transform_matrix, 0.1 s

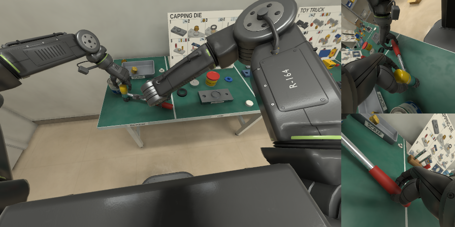R 485 -11 29, 1 0 -100, 94 -35 1, 21, tips 12 21 104, 19 56 105, 5 55 105, -9 36 47, -18 35 42. L 546 159 96, 9 15 -98, 23 96 17, 27, tips 13 -12 104, 12 -67 105, 6 -36 61, -8 -34 53, -18 -32 48. Base. Camera 123 -8 482, 54 -7 -84, -13 -99 0
right matrix: 0.348 0.937 0.005 0.485 0.937 -0.348 0.000 -0.011 0.002 0.005 -1.000 0.029; gripper: 0.021; thumb: 0.012 0.021 0.104; index: 0.019 0.056 0.105; middle: 0.005 0.055 0.105; ring: -0.009 0.036 0.047; little: -0.018 0.035 0.042
left matrix: -0.968 0.234 0.087 0.546 0.245 0.957 0.154 0.159 -0.048 0.170 -0.984 0.096; gripper: 0.027; thumb: 0.013 -0.012 0.104; index: 0.012 -0.067 0.105; middle: 0.006 -0.036 0.061; ring: -0.008 -0.034 0.053; little: -0.018 -0.032 0.048
base: 0.000 0.000 0.000

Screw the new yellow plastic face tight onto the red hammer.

right matrix: 0.347 0.938 0.003 0.485 0.938 -0.347 -0.002 -0.011 0.000 0.004 -1.000 0.026; gripper: 0.007; thumb: 0.013 0.039 0.099; index: 0.018 0.046 0.102; middle: 0.004 0.048 0.102
left matrix: -0.995 0.056 0.088 0.546 0.069 0.986 0.151 0.159 -0.078 0.157 -0.985 0.095; index: 0.013 -0.067 0.105; middle: 0.006 -0.037 0.061; ring: -0.008 -0.034 0.055; little: -0.018 -0.032 0.049
